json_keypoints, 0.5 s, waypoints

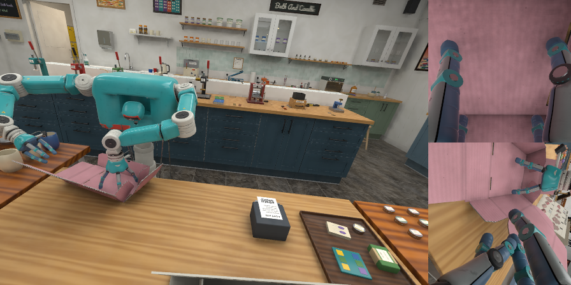R 403 -270 923, 11 84 -53, 75 28 60, 0, tips 0 18 115, 24 0 132, 0 24 131, -21 0 131. L 425 41 828, 0 0 -100, -47 89 0, 126, tips 0 72 123, 68 0 126, 0 -73 123, -73 0 123. Base. Camera 1126 427 1387, -91 2 -41, -2 100 9
{"right": {"points": [389.8, -370.9, 986.4, 395.9, -272.8, 916.9, 410.9, -267.2, 928.9], "thumb": [0.0, 17.8, 115.1], "index": [24.2, 0.0, 131.5], "middle": [0.0, 23.5, 131.4], "ring": [-21.4, 0.0, 131.2]}, "left": {"points": [425.1, 40.9, 947.9, 391.3, 105.8, 827.9, 459.3, -23.5, 827.8], "thumb": [0.0, 72.4, 123.5], "index": [68.2, 0.0, 126.3], "middle": [0.0, -72.7, 122.9], "ring": [-72.8, 0.0, 123.1]}, "base": [0.0, 0.0, 0.000]}

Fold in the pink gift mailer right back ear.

{"right": {"points": [411.9, -367.3, 970.9, 418.1, -269.2, 901.4, 433.0, -263.6, 913.4], "thumb": [0.0, 21.9, 112.0], "index": [18.2, 0.0, 130.6], "middle": [0.0, 20.4, 131.1], "ring": [-17.8, 0.0, 130.6]}, "left": {"points": [425.0, 40.9, 940.0, 391.2, 105.8, 820.1, 459.3, -23.5, 820.0], "thumb": [0.0, 72.5, 123.7], "index": [73.2, 0.0, 123.3], "middle": [0.0, -72.8, 122.8], "ring": [-72.9, 0.0, 123.0]}}
